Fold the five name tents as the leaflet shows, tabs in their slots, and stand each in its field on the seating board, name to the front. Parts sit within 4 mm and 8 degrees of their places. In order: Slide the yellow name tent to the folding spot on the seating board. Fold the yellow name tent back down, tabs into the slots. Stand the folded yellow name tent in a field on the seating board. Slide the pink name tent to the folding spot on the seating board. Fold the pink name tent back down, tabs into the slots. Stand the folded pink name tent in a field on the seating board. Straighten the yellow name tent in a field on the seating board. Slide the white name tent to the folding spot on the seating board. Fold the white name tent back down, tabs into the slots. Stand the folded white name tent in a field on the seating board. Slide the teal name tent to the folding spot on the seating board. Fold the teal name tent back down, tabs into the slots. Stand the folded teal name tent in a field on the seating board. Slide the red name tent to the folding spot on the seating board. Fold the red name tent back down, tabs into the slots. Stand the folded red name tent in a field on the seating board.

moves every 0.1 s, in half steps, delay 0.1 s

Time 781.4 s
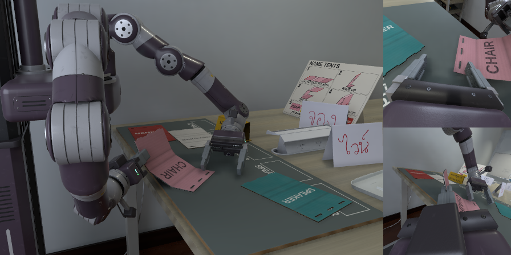C516 R471580468537482591583463459002e459538373 L521596474472551419406502533094e484524524

R520480492515500531500
R522480493515500531500
R522480491515502531500
R523480489515502531500
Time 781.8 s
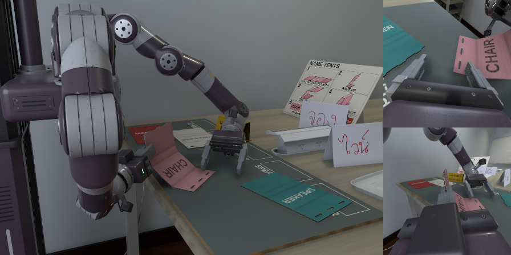C516 R475577466541481589589484456002e464535373 L521596474472551419406502533094e484524524

R525480488517500531500
R525480488517500531500
R525484488515502531500
R527486488515502531500
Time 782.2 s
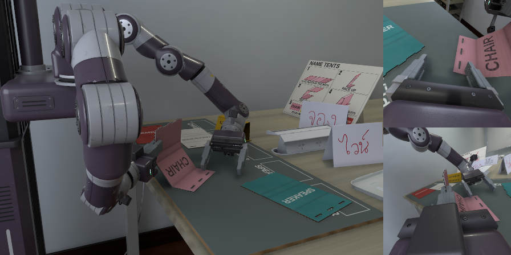C516 R480573463545481587589510456002e470531373 L521596474472551419406502533094e484524524

R529488485517500531500
R529490483515500531500
R529494485515502531500
R528498486515502531500
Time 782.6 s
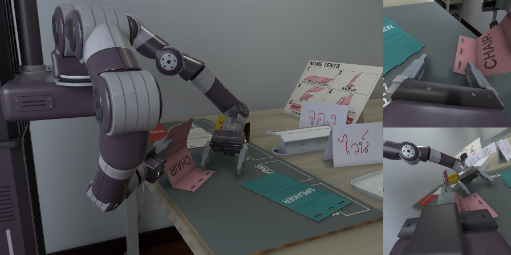C516 R487571460549482585584535459002e477527374 L521596474472551419406502533094e484524524

R531498485515502531500
R533500484515502531500
R531502483515502531500
R529506485515500531500
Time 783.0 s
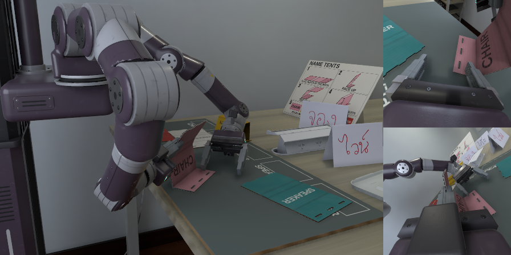C516 R494570457553484583573558464002e483524376 L521596474472551419406502533094e484524524

R526508486515500531500
R528510486514500532500
R526510486514500532500
R524510487513500530500
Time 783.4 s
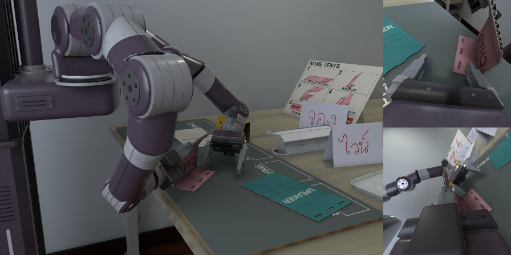C516 R500572453557487582558577472002e488521378 L521596474472551419406502533094e484524524

R513506492509500518500
hold
hold
hold
R508508496506502513500
